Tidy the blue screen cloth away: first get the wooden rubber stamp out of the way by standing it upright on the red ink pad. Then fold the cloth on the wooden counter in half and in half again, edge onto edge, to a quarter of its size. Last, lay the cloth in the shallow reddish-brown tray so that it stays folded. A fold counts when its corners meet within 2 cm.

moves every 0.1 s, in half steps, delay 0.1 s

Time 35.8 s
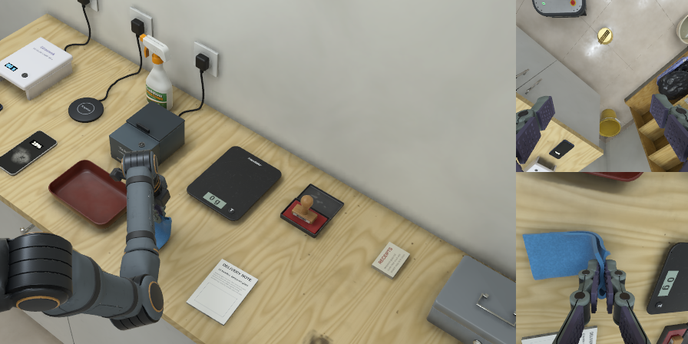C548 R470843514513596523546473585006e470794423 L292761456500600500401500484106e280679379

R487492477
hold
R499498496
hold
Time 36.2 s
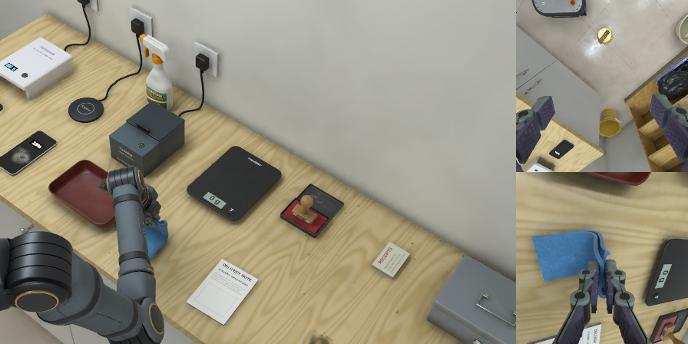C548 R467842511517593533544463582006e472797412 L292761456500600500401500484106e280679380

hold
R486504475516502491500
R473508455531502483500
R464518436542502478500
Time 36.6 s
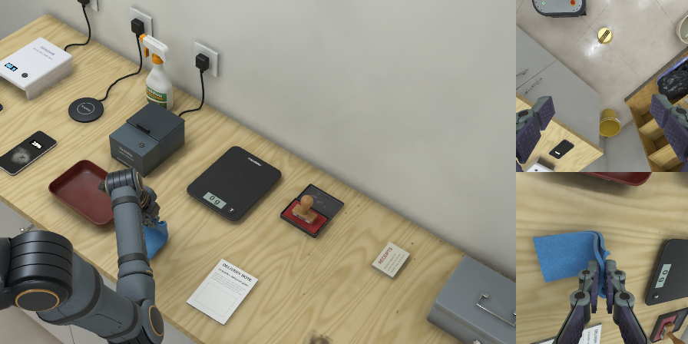C548 R467842510519591536543460581006e471797411 L292761456500600500401500484106e280679379

R463522431545502476500
R467532436544502477500
R472540447540500478500
R478542460532500482500
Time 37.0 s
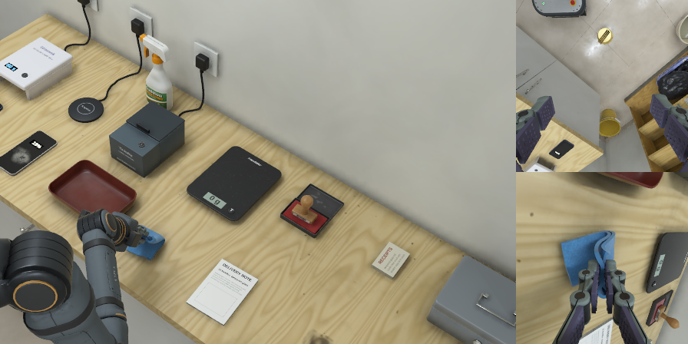C548 R461846499531578555538437568006e463802391 L292761456500600500401500484106e280679379

R485540471525500486500
R491528481
R496514490507498496510
R502502496504498499504
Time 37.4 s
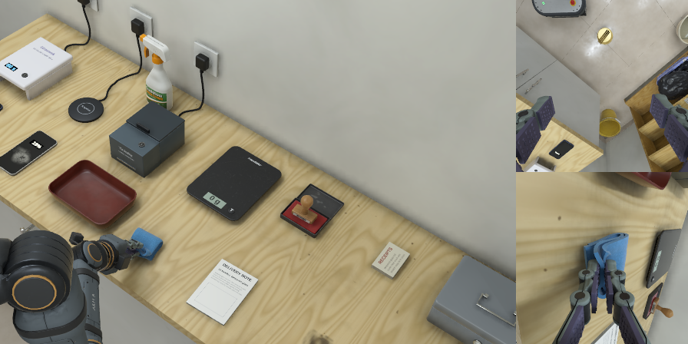C548 R458852495536567564532426559006e452803380 L291761456500600500401500484106e280679380

R503496500503500500514
R504492502
R503490500500500500514
R495484488
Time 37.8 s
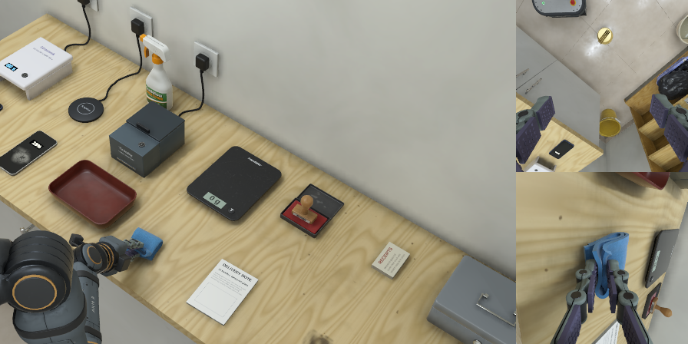C548 R458852495536566565532425558015e452803379 L292761456500600500401500484106e280679380

R489476475499500501508
R486468472496500504500
R493460480488500508507
R501454499466498516500
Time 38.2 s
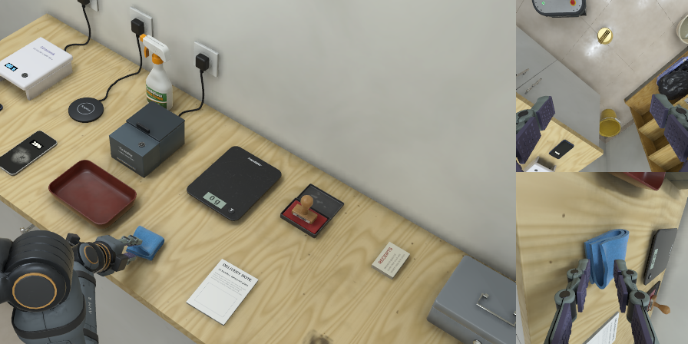C548 R457848492535568565533426559030e451802376 L292761456500600500401500484106e280679380

R510450515448492522511
R513460523442468517500
R512476519446442505514
R511488512453422496500
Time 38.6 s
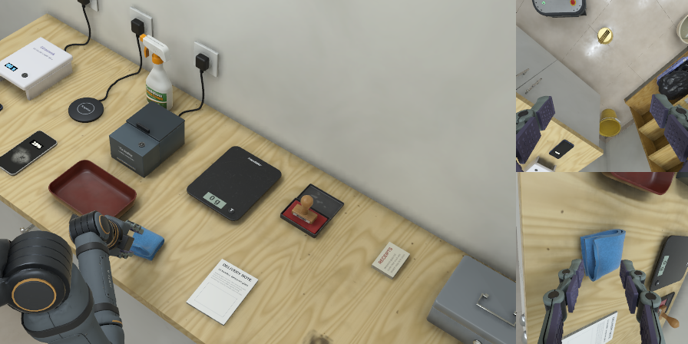C548 R457842494524584548533446577046e463802387 L291761456500600500401500484106e280679380

R509494508461412492514
R508494506464410489500
R509496508465408491514
R511498509465408491500
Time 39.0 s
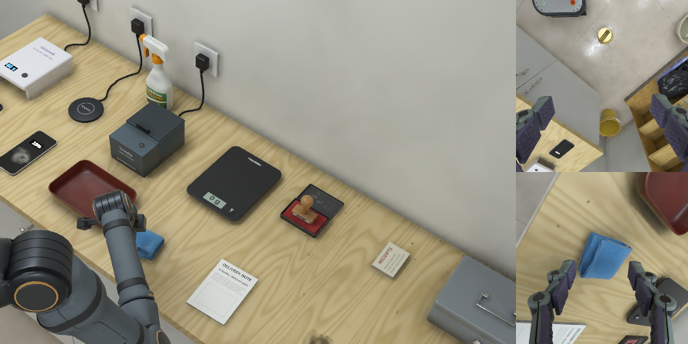C548 R459841496508593536490465593065e477796397 L292761456500600500401500484106e280679379

R512498511465408491514
R511498509465410491500
R509498508465410491514
R508496506465410491500
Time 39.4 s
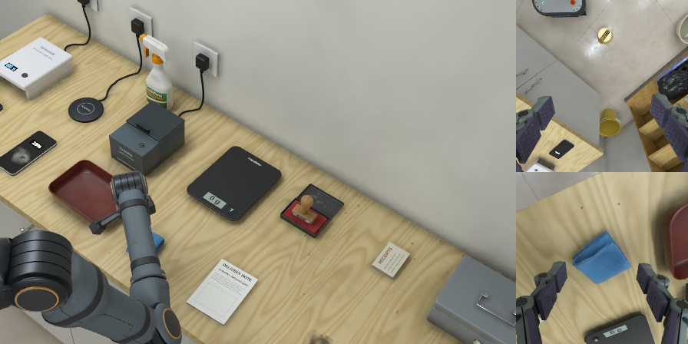C548 R461841498499598518444484581084e480794407 L292761456500600500401500484106e280679379

R508496506467414490500
R505496503475436493500
hold
R501498499
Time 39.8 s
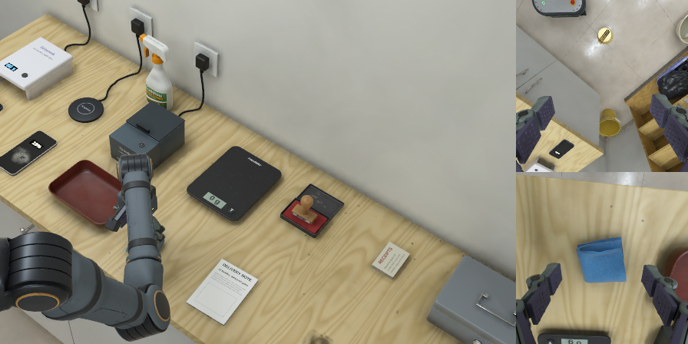C548 R462841499500600501414499551092e474794418 L292761456500600500401500484106e280679379

hold
hold
hold
R508530509501490499500
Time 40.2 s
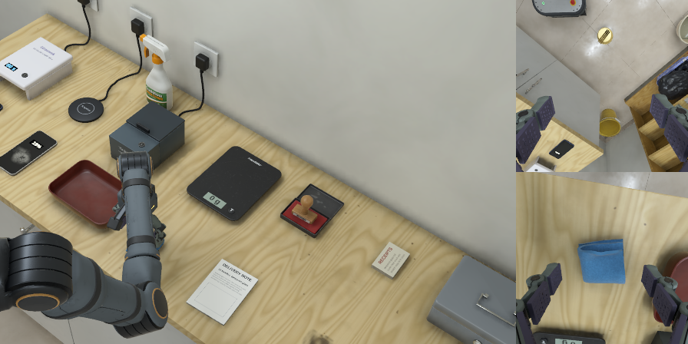C548 R462841499500600500412500548092e473794419 L292761456500600500401500484106e280679379

R513560518501482499500
R513582518501482499500
R506580510
R503568503
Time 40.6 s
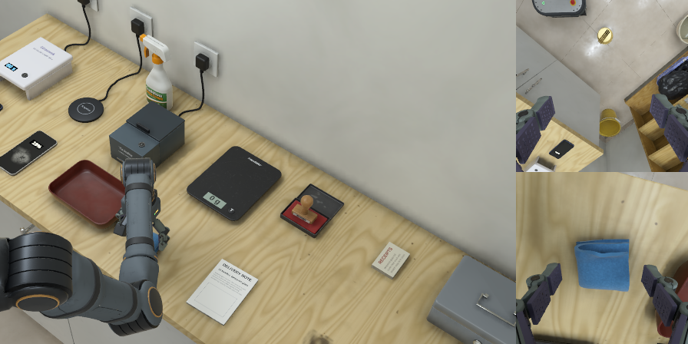C548 R463850502500600500409501541092e470795420 L292761456500600500401500484106e280679379

R501552499503498500488
R501528499
R501508501501500501477
R501496501
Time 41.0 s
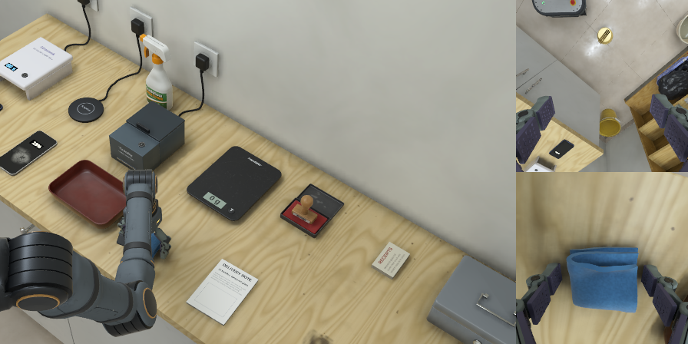C548 R464858502500600500408500540091e467796420 L292761456500600500401500484106e280679379

R500492500500500500470
R500494497
R500498494500500500490
R502500493500500500490
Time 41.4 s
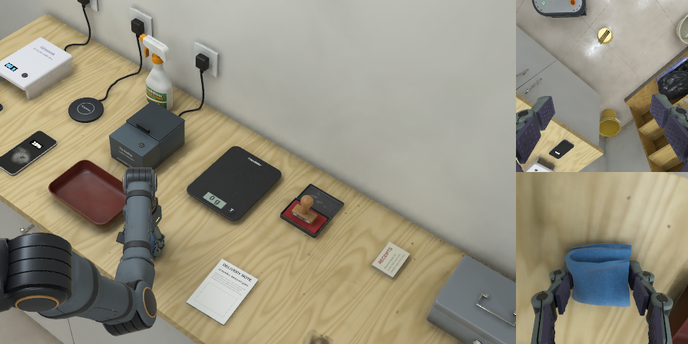C548 R463857502500600501408500540059e468796421 L291761456500600500401500484106e280679379

R500498492500500500490
R500500492500500500490
R499500490500500500490
R499500493500500500490
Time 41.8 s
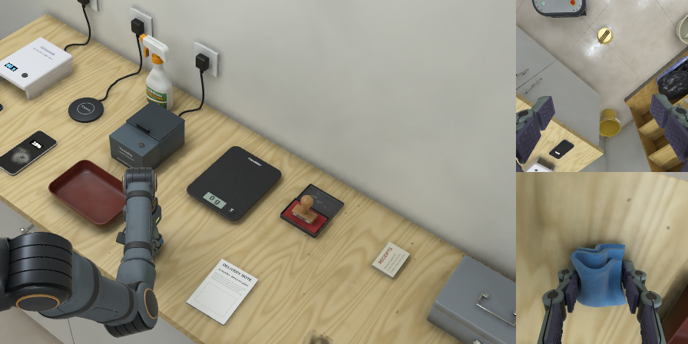C548 R463856502500600501408500540043e468796420 L292761456500600500401500484106e280679379

R499500493500500500490
R501496499500500500490
R503488503500500500490
R504468504
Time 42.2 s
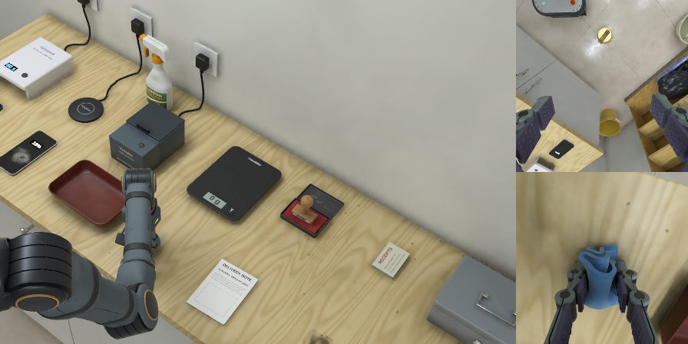C548 R463856501500600501408500540026e468796419 L292761456500600500401500484106e280679379

R503446503
R501424499
R500416497
R500434497
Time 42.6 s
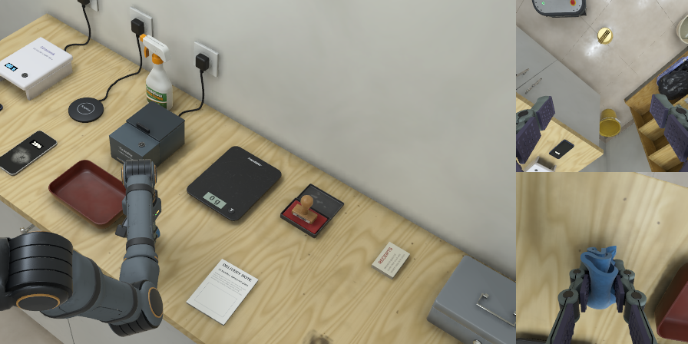C548 R463848502500600501408500540023e470795420 L292761456500600500401500484106e280679379

hold
hold
hold
hold
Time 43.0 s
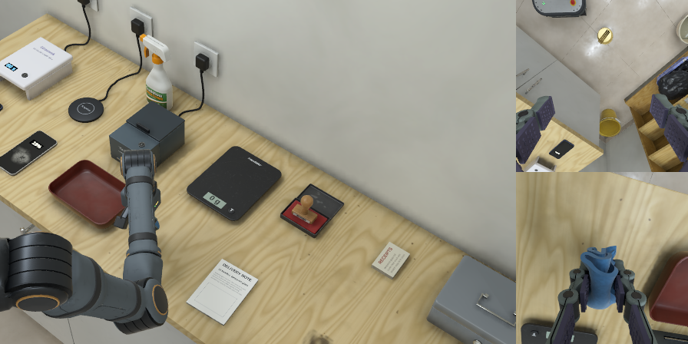C548 R463841502500600501408500540023e473794421 L292761456500600500401500484106e280679379

hold
R467496526500506500500
R434496556500512500500
R403496584500518500500
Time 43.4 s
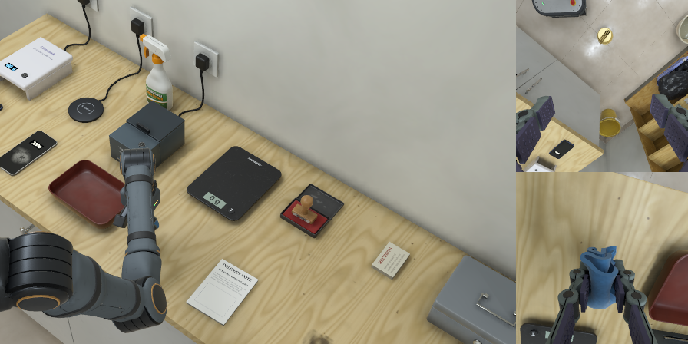C548 R462841503500600501409500541023e472794421 L292761456500600500401500484106e280679379

R391496591499518499500
R387494593499520499500
R387494593500518500500
R389492591503520500500
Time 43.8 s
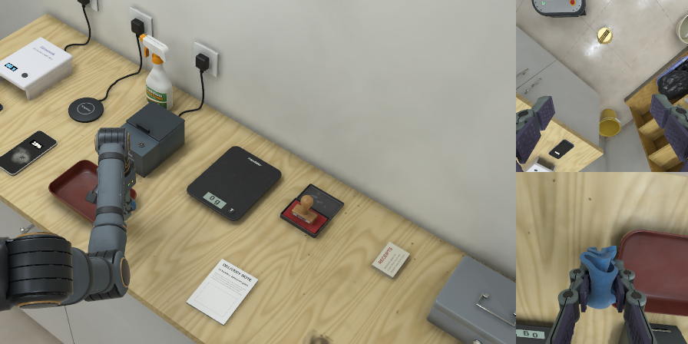C548 R446841518500600499414501551023e454792436 L291761457500600500401500485106e280679379

R396492587503518500500
R424494562
R457494536
hold
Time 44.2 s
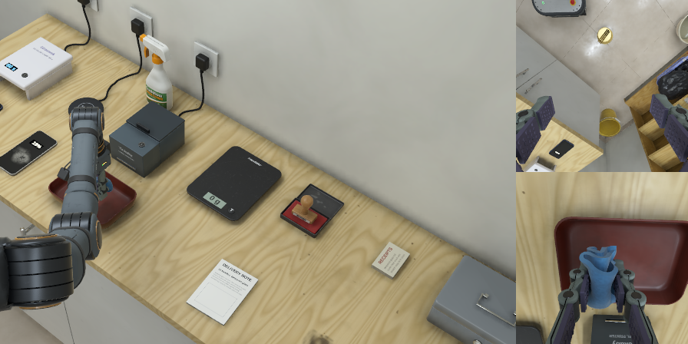C548 R431841531500600499419501558023e440782450 L292761456500600500401500484106e280679379

R499496501503502500500
hold
R502498496
hold
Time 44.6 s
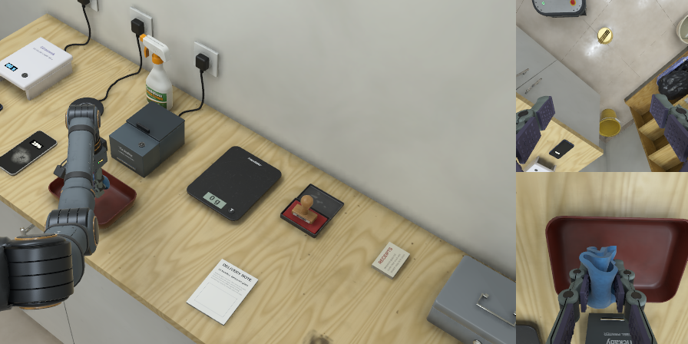C548 R429841532500600500419500559023e438780451 L292761456500600500401500484106e280679379

hold
hold
hold
hold
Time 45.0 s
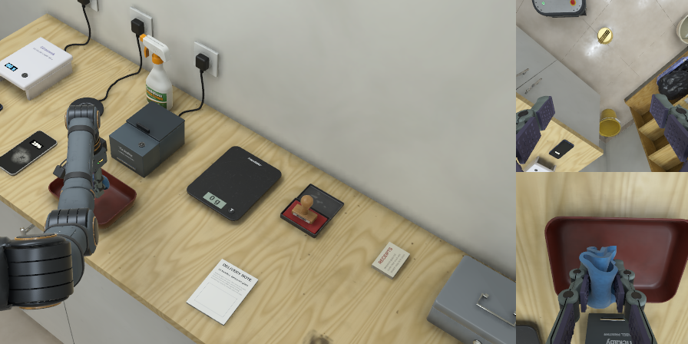C548 R429841532500600500419500559023e438781451 L292761456500600500401500484106e280679379

hold
hold
hold
R501498499
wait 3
R488514516512500492500
R475532533522502486500
R473554532522502486500
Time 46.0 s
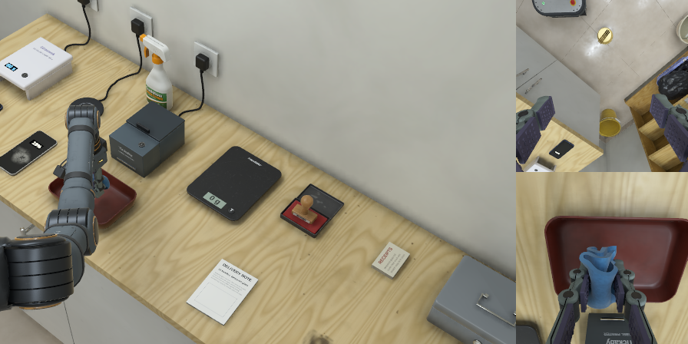C548 R429841533501600501419500559023e438780451 L292761456500600500401500484106e280679379

R480562520
R491558508509500495500
R500548500
R503528497
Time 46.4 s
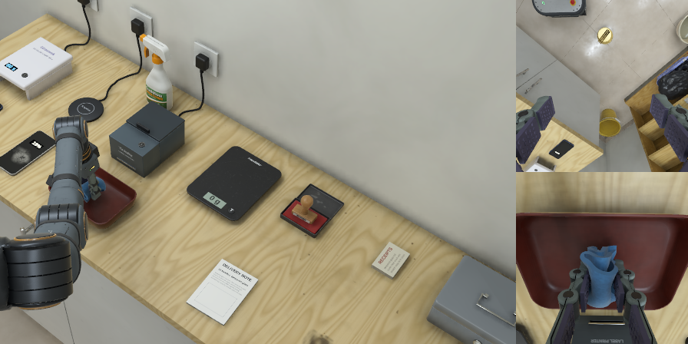C548 R425850537508599510420501560023e433779452 L291761456500600500401500484106e280679379

R502514496
hold
hold
hold
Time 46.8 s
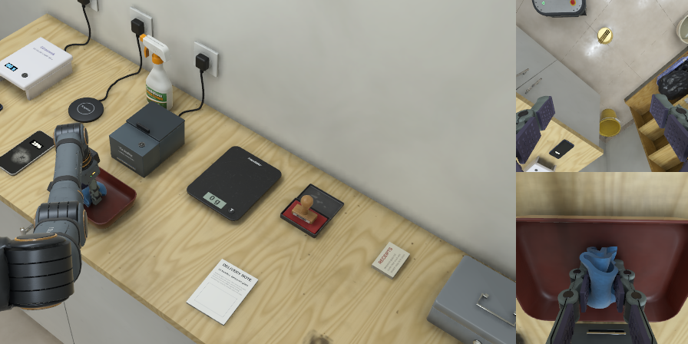C548 R425854538508599511420500559023e433778453 L292761456500600500401500484106e280679379

hold
hold
hold
R504498496
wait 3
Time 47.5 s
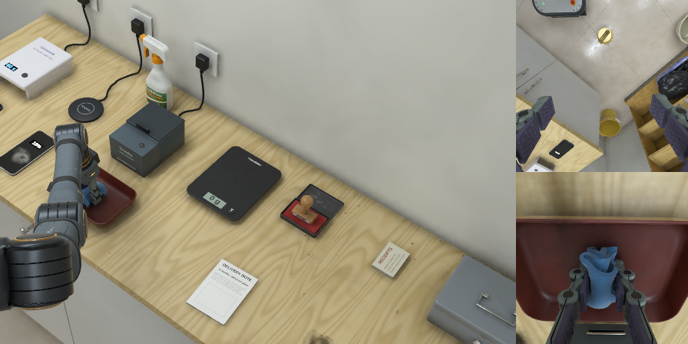C548 R425854538508599511419500559023e433778453 L292761456500600500401500484106e280679379

R506496498500500500512
R504496499500500500524
hold
R502498496500500500536
R500500494
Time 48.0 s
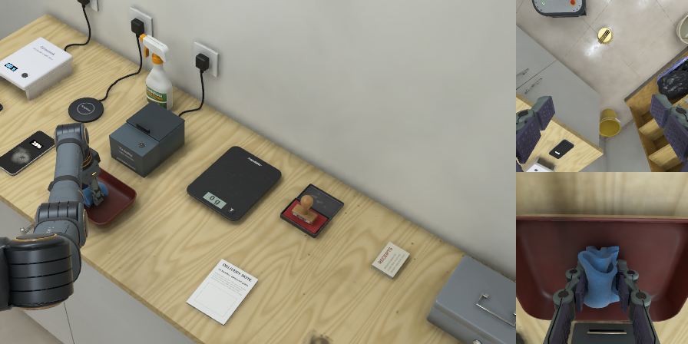C548 R426854538508599511419500559036e433778453 L292761456500600500401500484106e280679379

R499502493501500501530
R499502493
R500504494501500501516
R500504494500500500500
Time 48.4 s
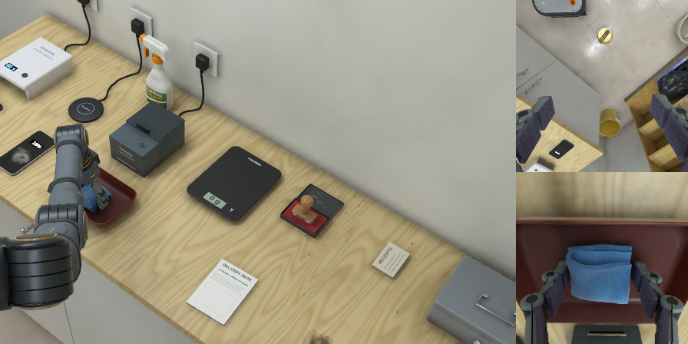C548 R426855537508599511419500559073e433779452 L292761456500600500401500484106e280679379

hold
R503488497
R504468502500500500495
R506446500
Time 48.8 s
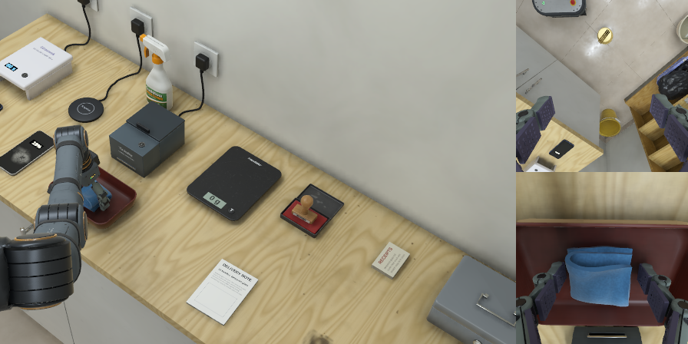C548 R425855537508599511419500559084e433779452 L292761456500600500401500484106e280679379

R504434499500500500480
R503442495
R499458493500500500471
R496476490
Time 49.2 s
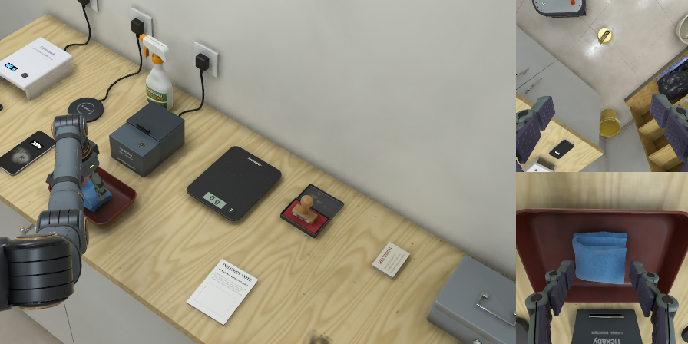C548 R426846537508599511419500559062e434781451 L292761456500600500401500484106e280679379

R495486488500500500480
R495492488
R496498490
R499518493
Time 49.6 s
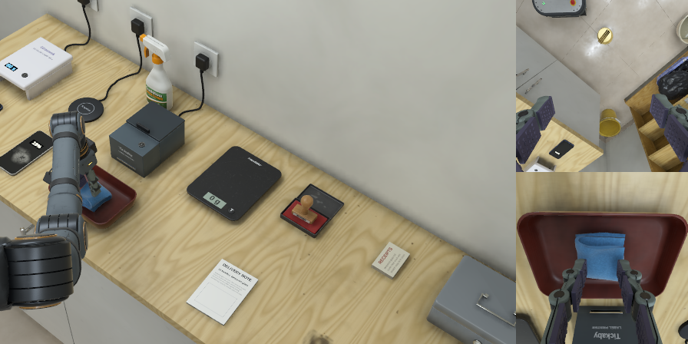C548 R425844536508599512419500559036e433782449 L292761456500600500401500484106e280679379

R500540494
R502548496
R500542497
R501524499
